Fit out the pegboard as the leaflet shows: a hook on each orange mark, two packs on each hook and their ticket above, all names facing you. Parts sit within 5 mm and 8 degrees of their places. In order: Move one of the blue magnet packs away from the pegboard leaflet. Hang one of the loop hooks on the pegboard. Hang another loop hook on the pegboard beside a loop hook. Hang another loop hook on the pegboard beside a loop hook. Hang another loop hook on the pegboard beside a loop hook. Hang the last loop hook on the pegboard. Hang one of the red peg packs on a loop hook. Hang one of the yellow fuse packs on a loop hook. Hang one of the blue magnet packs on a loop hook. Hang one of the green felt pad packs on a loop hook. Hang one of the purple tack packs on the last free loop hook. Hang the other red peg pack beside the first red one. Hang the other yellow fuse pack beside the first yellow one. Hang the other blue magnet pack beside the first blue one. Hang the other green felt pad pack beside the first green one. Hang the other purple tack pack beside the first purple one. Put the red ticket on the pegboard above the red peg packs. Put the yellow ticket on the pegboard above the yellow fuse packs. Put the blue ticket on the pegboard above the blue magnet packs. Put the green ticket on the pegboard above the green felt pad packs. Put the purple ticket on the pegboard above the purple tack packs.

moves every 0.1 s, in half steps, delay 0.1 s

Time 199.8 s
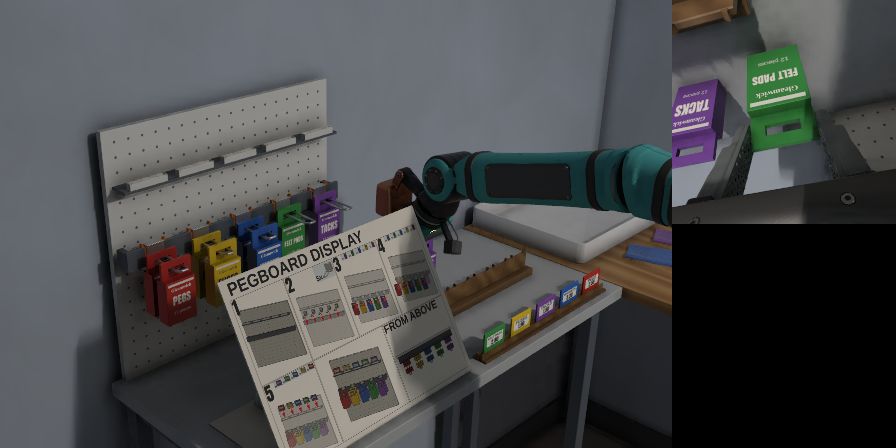C524 R534689635465587536428500430054

R482362493
R468366466
R457376444
R447388423
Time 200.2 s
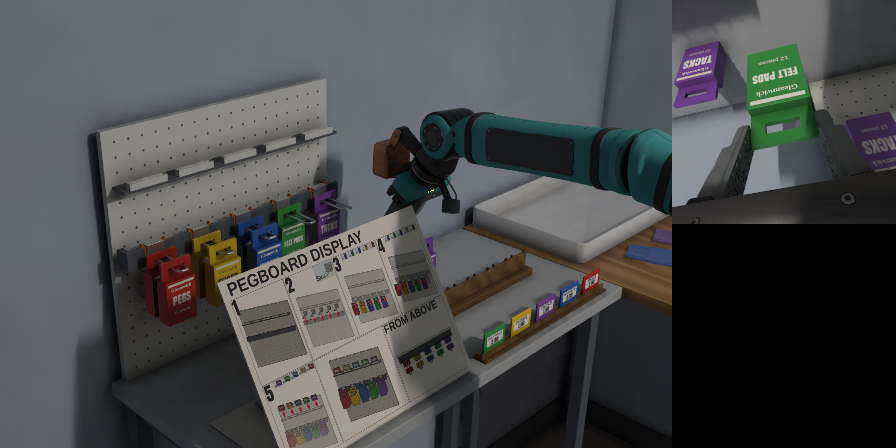C524 R531669635465587536428500430054

R438400412
R429410406
R421416406
R412426407
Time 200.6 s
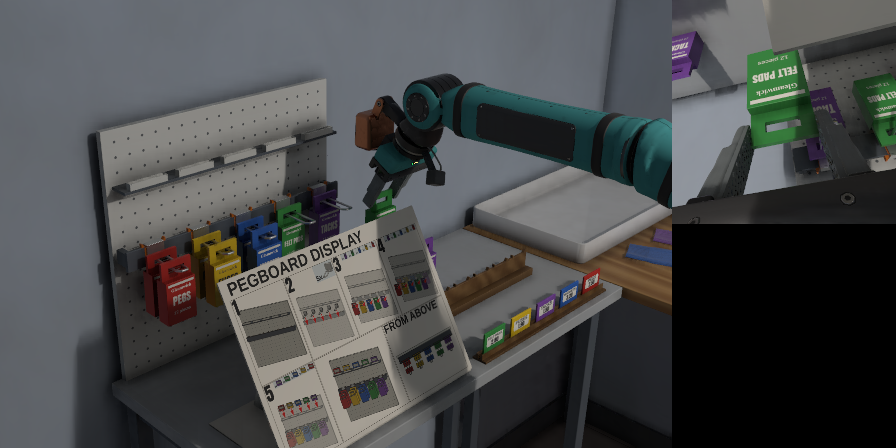C524 R522652622465587536428500431054

R408438411
R407460424
R413484438
R431506456
